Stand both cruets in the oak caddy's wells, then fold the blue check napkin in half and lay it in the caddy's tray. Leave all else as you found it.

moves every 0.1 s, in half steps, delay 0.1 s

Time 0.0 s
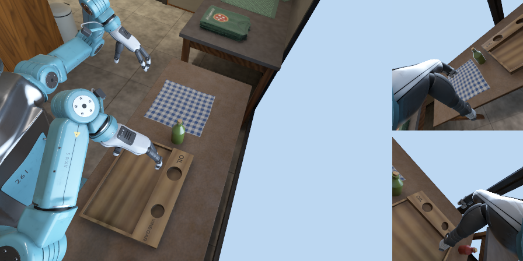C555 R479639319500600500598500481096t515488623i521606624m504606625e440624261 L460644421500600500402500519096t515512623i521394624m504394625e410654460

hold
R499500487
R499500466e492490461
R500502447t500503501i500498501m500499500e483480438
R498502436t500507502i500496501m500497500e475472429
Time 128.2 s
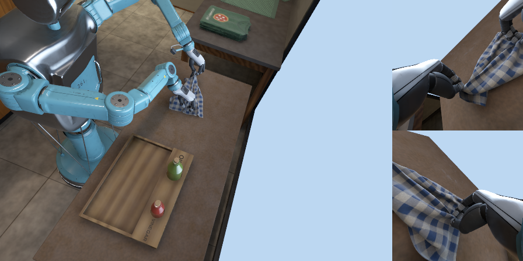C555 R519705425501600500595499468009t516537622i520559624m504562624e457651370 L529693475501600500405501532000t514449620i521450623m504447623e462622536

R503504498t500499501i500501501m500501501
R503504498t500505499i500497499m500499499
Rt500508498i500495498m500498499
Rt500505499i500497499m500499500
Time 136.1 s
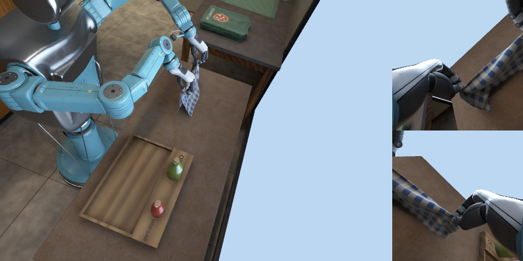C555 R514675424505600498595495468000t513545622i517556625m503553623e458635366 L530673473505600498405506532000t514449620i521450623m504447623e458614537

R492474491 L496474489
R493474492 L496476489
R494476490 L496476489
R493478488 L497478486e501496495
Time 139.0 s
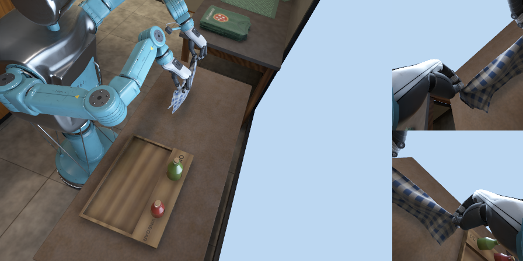C555 R508659409505600498595495468000t513545622i517556625m503553623e454628351 L524658458505600498405506532000t514449620i521450623m504447623e458606527

B490461500
B489455500
B488450500
B486445500
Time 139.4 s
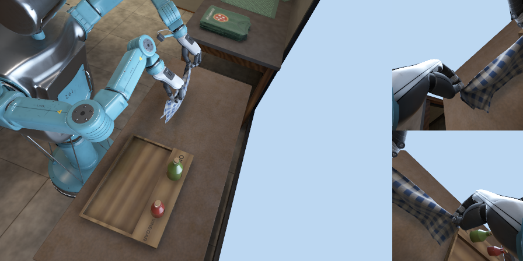C555 R500659393505600498595495468000t513545622i517556625m503553623e446627336 L517658442505600498405506532000t514449620i521450623m504447623e450606511

B485440500
B484437499
B484435499
B484434500
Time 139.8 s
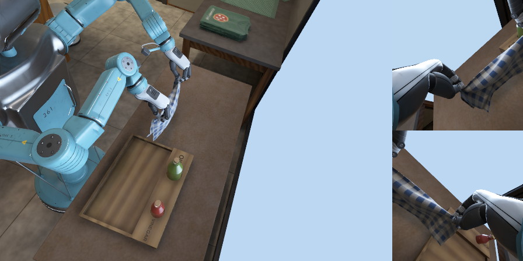C555 R489659368505600498595495468000t513545622i517556625m503553623e435627311 L505658417505600499406506532000t514449620i521450623m504447623e439606487

B484435500
B484436500
B485439500
B486442500
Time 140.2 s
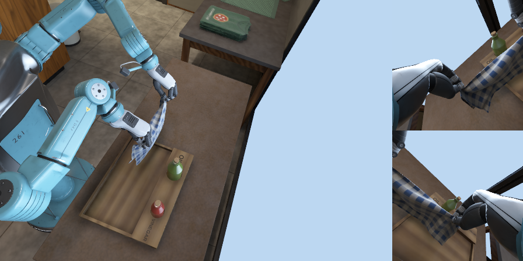C555 R476659341505600498595495468000t513545622i517556625m503553623e422627283 L492658389505600499406506532000t514449620i521450623m504447623e426606459

B487446500
B488452500
B489459500
B491465500
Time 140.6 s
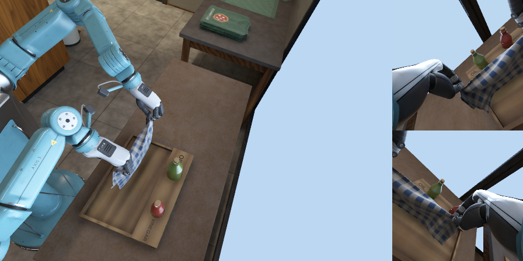C555 R465659318505600498595495468000t513545622i517556625m503553623e411628261 L482657366506600499406506532000t514449620i521450623m504447623e416606436

B494473500
B496481500
B497489500
hold
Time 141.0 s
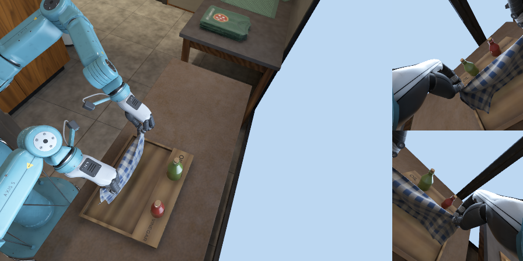C555 R460659306505600498595495468000t513545622i517556625m503553623e406628249 L476657355506600499406506532000t514449620i521450623m504447623e410606425

hold
hold
hold
hold
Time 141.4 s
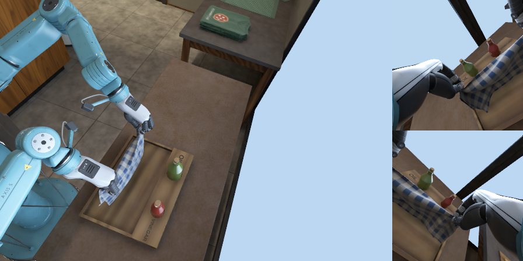C555 R459659305505600498595495468000t513545622i517556625m503553623e405628248 L476658354505600499406506532000t514449620i521450623m504447623e410606424

hold
hold
hold
hold
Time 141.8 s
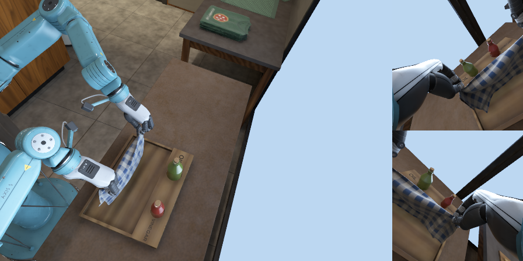C555 R459659305505600498595495468000t513545622i517556625m503553623e405627248 L476658354505600499406506532000t514449620i521450622m504447623e410606424

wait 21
Lt504484492
hold
hold
hold
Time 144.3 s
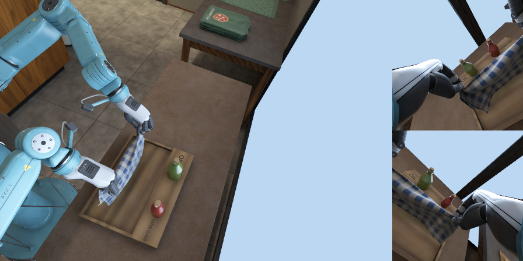C555 R459659305505600498595495468000t513545622i517556625m503553623e405627248 L476658354505600499406506532000t514449620i521450622m504447623e410606424

R507502496498500497500 L507500496498500497500
R515504494498500492500 L517502493498502492500
R520508491497502490500 L522504490497502490500
R522510490496502489500 L524504489496502489500
R525510488495502487500 L524504489495502487500
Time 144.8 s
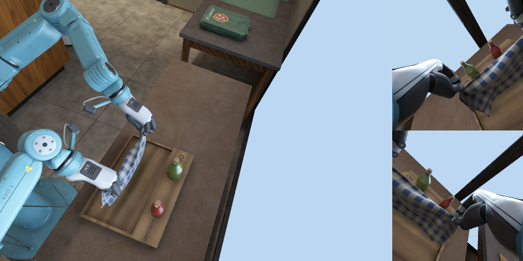C555 R462659304509600497594490468000t513545622i517556625m503553623e405628247 L479658353510599497406510533000t514449620i521450622m504447623e410606423

R526512490497502486500 L526506490495500487500
R526514490496502484500 L526508490494500485500
R524514489496502484500 L526508490495502482500i499511495
R522514490494502485500 L525510491496502484500
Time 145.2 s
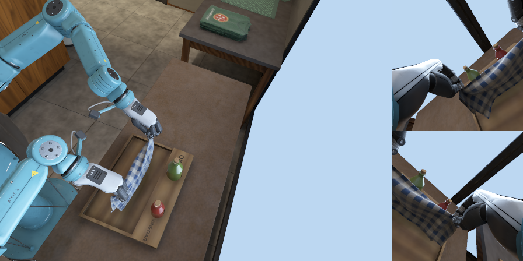C555 R468662301519598493592479467000t513545622i517556624m503553623e405630247 L485659350520598493408521533000t514449620i521450622m504447623e412608422

R521516493494500485500 L525510491494500485500
R522518494496500484500 L523512492494500485500
R519518494496500484500 L521512493494500485500
R500498500500500500500 L498498501501500502500
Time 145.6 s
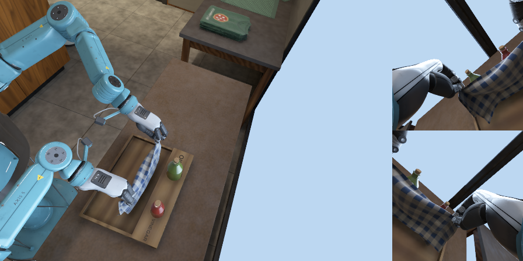C555 R472665299529595489589469467000t513545622i517556624m503553623e406632246 L490661348530595489411532533000t514449620i521451623m504447623e414611422

hold
L494494501
L500502500500500500500
hold
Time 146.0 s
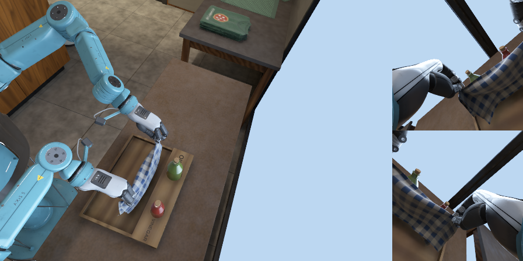C555 R472665299529595489589469467000t513545622i517556624m503553623e406632246 L490661348530595489411532533000t514449620i521451623m504447623e414610421

hold
hold
hold
hold
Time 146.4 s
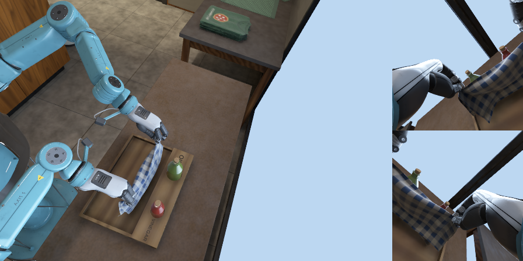C555 R472665299529595489589469467000t513545622i517556624m503553623e406632246 L490661348530595489411532533000t514449620i521451623m504447623e414610421

hold
hold
hold
hold
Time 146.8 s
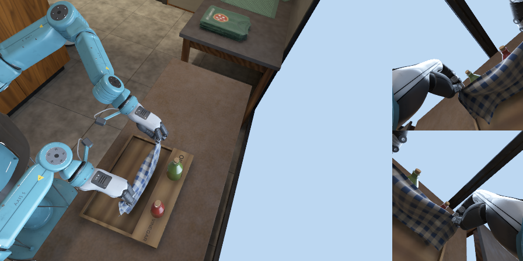C555 R472665299529595489589469467000t513545622i517556624m503553623e406632246 L490661348530595489411532533000t514449620i521451623m504447623e414610421

hold
hold
hold
hold
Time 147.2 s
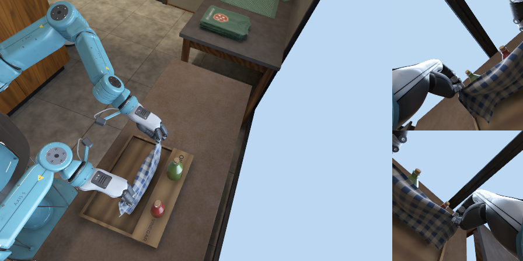C555 R472665299529595489589469467000t513545622i517556624m503553623e406632246 L490661348530595489411532533000t514449620i521451623m504447623e414610421

hold
hold
hold
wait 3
R503496501499500498500 L503500498499500498500
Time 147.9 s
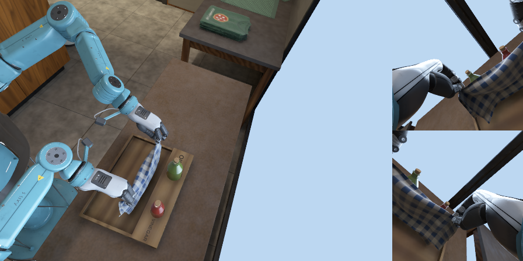C555 R472665299529595489589469467000t513545622i517556624m503553623e406632246 L490661348530595489411532533000t514449620i521451623m504447623e414610421

R504494500500500496500 L508498498498500497500
R506494499499500494500 L510498497497500495500
R507494496498500492500 L509498495497500495500
R507494496498500492500 L511498496498500492500
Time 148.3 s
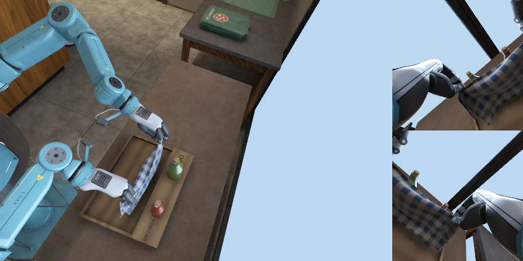C555 R474664299532594488588466468000t513545622i517556624m503553623e406632246 L492661347533594488412535532000t514449620i521451623m504447623e414611421

R509494495496500493500 L513498495498500492500
R510496497495500491500 L513500495498500492500
R510500497497500490500 L513502495496500493500
R511504496497500490500 L515502494495500491500
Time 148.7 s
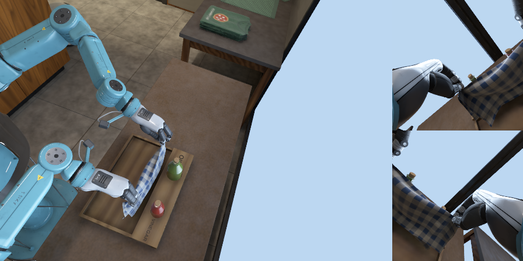C555 R476663298538591486586459469000t513545622i517556624m503553623e405632246 L495660346538592486414540532000t514449620i521451623m504447623e415612421

R515506494497500490500 L517502493497500490500
R516510496497500490500 L519504494497500490500
R516514496497500490500 L519506494497500490500
R513518495497500490500 L517510493497500490500
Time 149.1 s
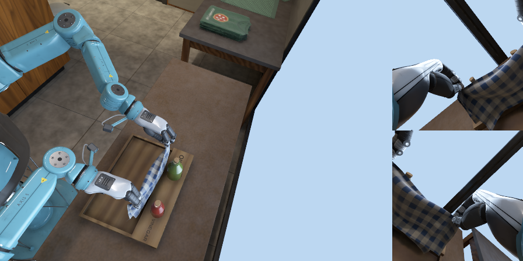C555 R479664297544588483583453470000t513545622i517556624m503553623e406634246 L499661345544589484417547530000t514449620i521451623m504447623e417615420

R510518497498500492500 L515510494498500492500
R503520498 L510512497497500495500
R500520500499500498500 L502514499497500495500
R500518500499500498500 L500516500
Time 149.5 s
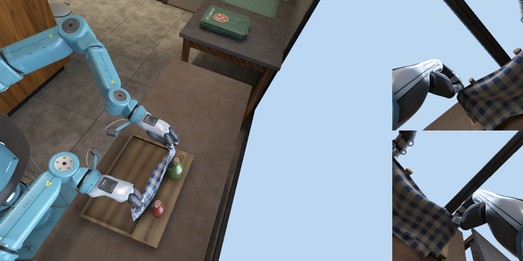C555 R481668296548586482581449471000t513545622i517556624m503553623e406636246 L501663344548586482419551530000t514449620i521451623m504447623e419619419

R500518500 L500516500
R500518500 L500516500
R500516500e500502500 L498516501
R500510500
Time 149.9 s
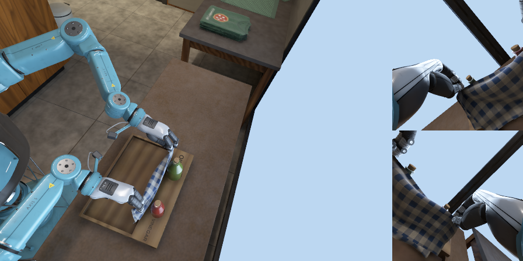C555 R481672296549586482580448471000t513545622i517556624m503553623e406639246 L501667344549585482420552529000t514449620i521451623m504447623e420622420

L500502500
hold
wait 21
R501492502 L500492500
R501482502 L500482500501500502500
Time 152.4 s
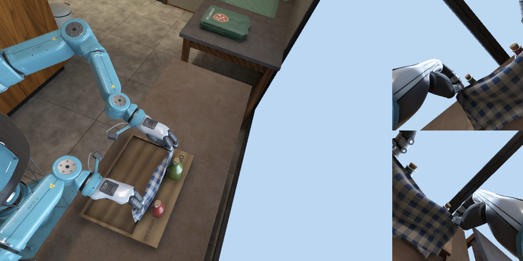C555 R481673296549586482580448471000t513545622i517556624m503553623e406639246 L501667344549585482420552529000t514449620i521451623m504447623e420622420

R498476501501500502500 L498476501502500503500
R497476499502500503500 L496476500502500503500
R497476499502500503500 L494478501502500503500
R498476501502500503500 L492482502501500506500
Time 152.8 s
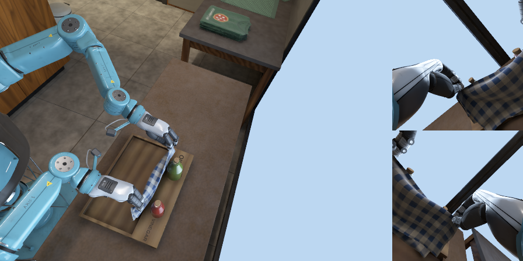C555 R481668296547586483581450470000t513545622i517556624m503553623e406637246 L501662344547586483419550530000t514449620i521451623m504447623e419619419

R497478502502500503500 L490486503501498506500
R493480504500500504500 L487486505503498505500
R489482504501500506500 L482490508503500505500
R482482505501500506500 L474490510501500506500
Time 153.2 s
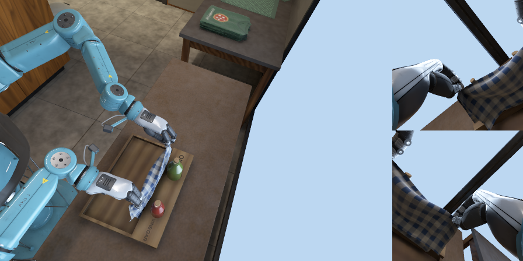C555 R479664297545588484583453470000t513545622i517556624m503553623e406634246 L498659345544589484417547530000t514449620i521451622m504447623e417615420

R476484507503500505500e496482498 L469492511501500506500
R471484510503500505500 L466492513503500505500
R467488510501500506500 L466494513503500505500e482496522
R466492513501500506500 L466498513502500508500
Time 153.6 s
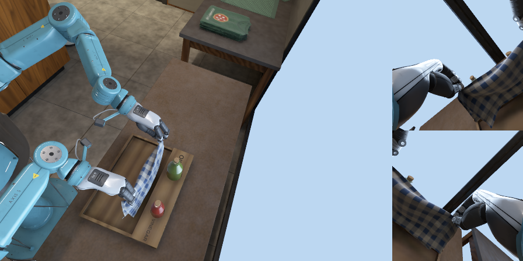C555 R474660299541590485585456469000t513545622i517556624m503553623e405631246 L491658347540590486415543531000t514449620i521451622m504447623e414612423

R469494511501500506500 L468498512502500508500
R469496511502500508500 L468498512502500508500
R468500512502500508500 L466500513502500508500
R469502513502500508500e499492503 L466502513502500508500
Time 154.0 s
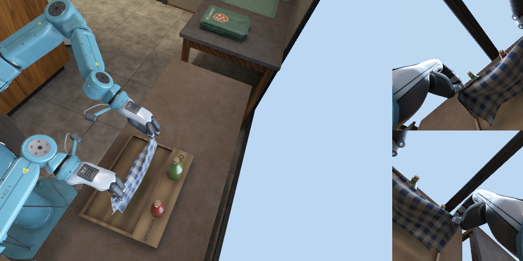C555 R466659301536592487587461469000t513545622i517556624m503553623e405630246 L484657350535593487413538531000t514449620i521451622m504447623e410611427

R468500512503500510500 L466504513504500507500
R466500513503500510500e498482504 L468502512504500507500
R468500512502500508500e495472503 L468502509502500508500
R469498511502500508500e493466504 L471502510502500508500
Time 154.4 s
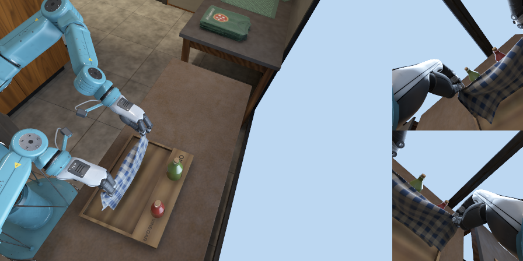C555 R459659304531594489589467468000t513545622i517556624m503553623e405628246 L476658353531595489411533532000t514449620i521451622m504447623e407610430

R470500512502500508500e493468504 L472504511502500508500e489504513
R472500511504500507500e494470506 L474506510502500508500
R475500509502500508500e494474506 L479504507502500508500
R478498506502500508500e495480503 L481502506503500505500
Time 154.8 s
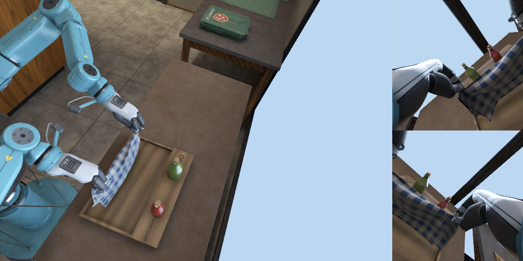C555 R453660307526596491590472468000t513545622i517556625m503553623e404621247 L470659355525596490409527533000t514449620i521451622m504447623e404610433

R478502506503500505500e495480503 L482508505503500505500
R482508505501500506500 L485516506503500505500
R487512505501500506500e498490504 L489518504501500506500
R487516505503500505500 L490518503
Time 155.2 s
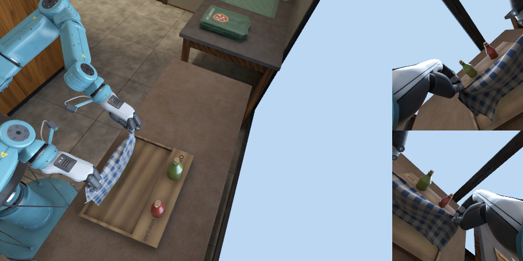C555 R449660308522597492592477467000t513545622i517556625m503553623e403618248 L467661356522597492409523533000t514449620i521451622m504447623e403611434

R489516504502500503500e499496503 L492520502502500503500
R492516502500500504500 L494520501502500503500
R496510500
L498502501
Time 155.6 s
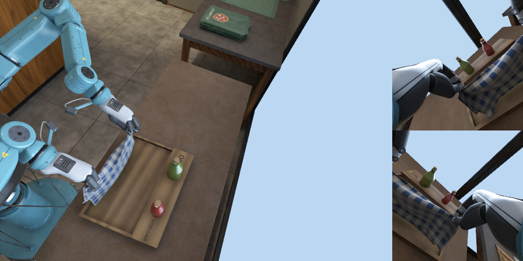C555 R446664309519598493592480467000t513545622i517556625m503553623e402617248 L465665357519598493408520533000t514449620i521451622m504447623e403611435

R500500500
L500500500
hold
hold
hold
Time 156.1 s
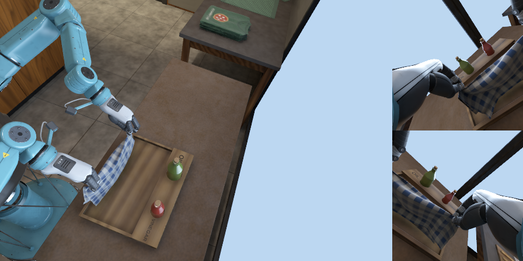C555 R446664309519598493592480467000t513545622i517556625m503553623e403617248 L465665357519598493408520533000t514449620i521451622m504447623e403612435

hold
hold
R502506499 L500506500
R503512498 L502512499
R505514497 L503516498
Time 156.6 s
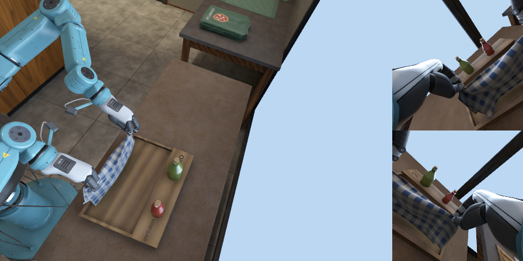C555 R446664309519598493592480467000t513545622i517556625m503553623e403617248 L465666357519598493408520533000t514449620i521451622m504447623e404612435

R508514498 L503516498
R510516497 L506516499
R511516496 L510514497
R515514494 L513514495
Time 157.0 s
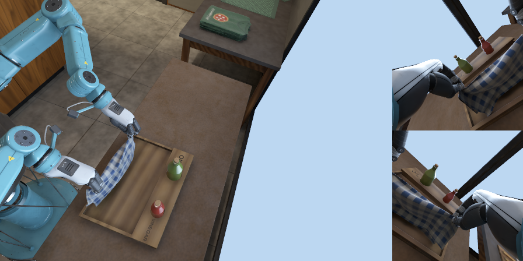C555 R448668308519598493592480467000t513545622i517556625m503553623e403620248 L466669356519598493408520533000t514449620i521451622m504447623e405613434

R518516495 L515516494
R518516495 L518516495
R518516495 L518516495
R518516492501500497500 L518516495499500498500
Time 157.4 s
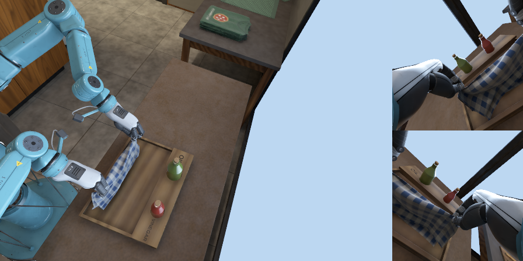C555 R451671307518598493592480467000t513545622i517556625m503553623e404622247 L469672355519598493408520533000t514449620i521451622m504447623e407613432

R518518492 L519514494
R518518492 L521516493
R521516493 L521516493499500498500
R522516494499500498500 L521516493
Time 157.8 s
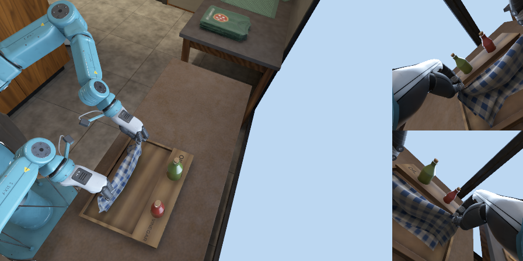C555 R455675305520598493592479467000t513545622i517556625m503553623e404624246 L473676354520598493408521533000t514449620i521451622m504447623e410614429

R522518494e502504503 L520516491
R521520493 L518518492499500498500
R521518493 L519518494
R521520493501500497500 L521518493499500498500
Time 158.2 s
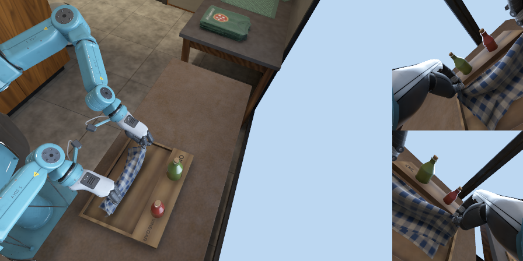C555 R460678304520598492592478467000t513545622i517556625m503553623e405626246 L477679352520598492408522533000t514449620i521451622m504447623e413616426

R520520491 L519520494
R518520492499500498500 L519520494501500497500
R521520493499500498500 L518520492
R519520494499500498500 L517520493498500497500
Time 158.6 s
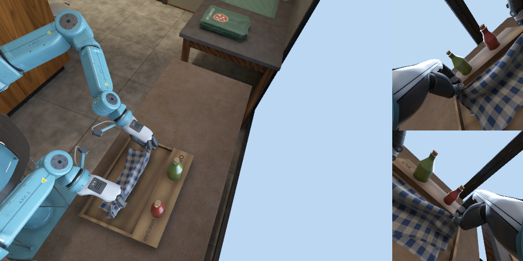C555 R464683302521597492592477467000t513545622i517556625m503553623e405629246 L482683350522597492409523533000t514449620i521451622m504447623e416618424

R519520494499500498500 L518520495
R518518495 L518518495
R518518495501500497500 L518518495
R517518493 L516518496499500498500
